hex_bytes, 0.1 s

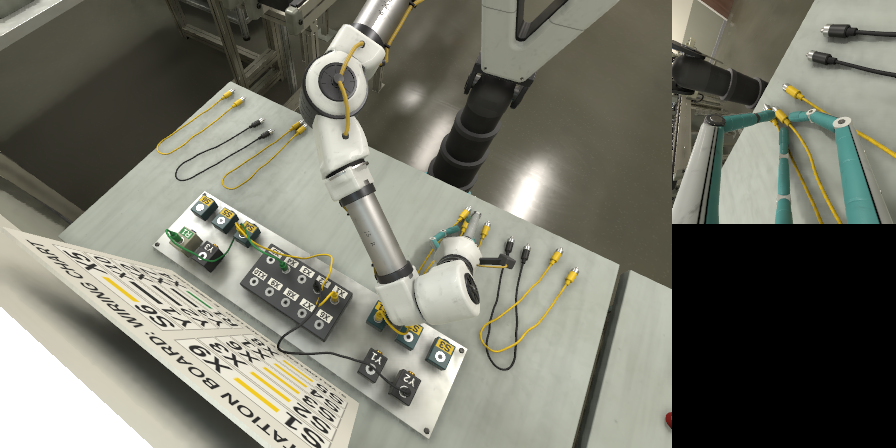R 279 672 329, 40 61 68, -31 79 -53, 22, tips 0 -22 199, 13 7 200, -13 8 199. Base. Camera 688, -2 89 46, 100 2 0

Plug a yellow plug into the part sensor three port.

80280680C800800800DED800800800800800800800800800800800800
